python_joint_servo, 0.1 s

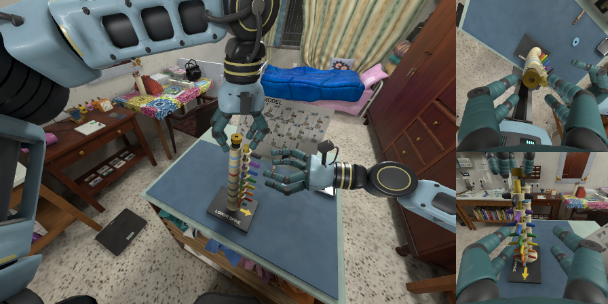R joints 59 81 -65 133 134 -26 35, 419 -84 271, 30 91 -28, 95 -31 1, 63, tips 19 -40 131, 19 40 131, -19 40 131, -19 -40 131. L joints 128 17 -96 87 -54 98 -6, 410 14 365, 0 0 -100, 24 -97 0, 44, tips 18 30 131, 19 -30 131, -19 -30 131, -19 29 131. Torso joints 707. Base. Camera 136 8 583, 73 8 -68, 11 -99 0
right.servo_j([1.035, 1.406, -1.127, 2.314, 2.346, -0.455, 0.609])
right.gripper.move(0.063)
right.move_thumb(0.019, -0.040, 0.131)
right.move_index(0.019, 0.040, 0.131)
right.move_middle(-0.019, 0.040, 0.131)
right.move_ring(-0.019, -0.040, 0.131)
left.servo_j([2.234, 0.300, -1.667, 1.521, -0.949, 1.702, -0.101])
left.gripper.move(0.044)
left.move_thumb(0.018, 0.030, 0.131)
left.move_index(0.019, -0.030, 0.131)
left.move_middle(-0.019, -0.030, 0.131)
left.move_ring(-0.019, 0.029, 0.131)
torso.move(0.707)
base.move(0.000, 0.000, 0.000)

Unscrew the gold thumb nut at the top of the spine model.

right.servo_j([1.044, 1.384, -1.146, 2.310, 2.364, -0.469, 0.582])
right.gripper.move(0.064)
right.move_index(0.019, 0.041, 0.131)
right.move_middle(-0.019, 0.041, 0.131)
right.move_ring(-0.019, -0.041, 0.131)
left.servo_j([2.149, 0.342, -1.567, 1.547, -1.026, 1.767, -0.744])
left.move_middle(-0.019, -0.029, 0.131)
